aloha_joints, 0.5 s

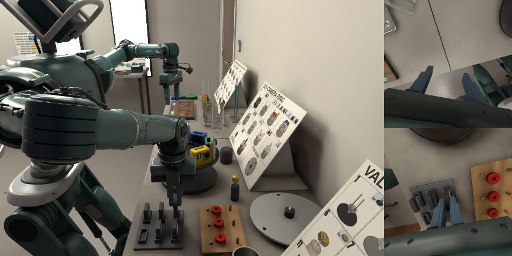R joints 106 50 -120 121 -91 69 -22, 379 -203 68, 0 0 -100, 100 0 0, 10. L joints 134 76 -125 124 -77 92 14, 349 330 197, 0 0 -100, -51 -86 0, 62. Torso joints 410. Base. Camera 424 -774 505, 1 93 -37, 100 -2 -2
[2.346, 1.333, -2.174, 2.158, -1.344, 1.606, 0.244, 0.57, 1.842, 0.876, -2.102, 2.110, -1.582, 1.210, -0.380, 0.09, 0.410, 0.000, 0.000, 0.000]

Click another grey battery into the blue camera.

[2.344, 1.333, -2.175, 2.158, -1.345, 1.604, 0.243, 0.57, 2.012, 0.749, -1.923, 2.038, -1.303, 1.392, -0.690, 0.00, 0.411, 0.000, 0.000, 0.000]
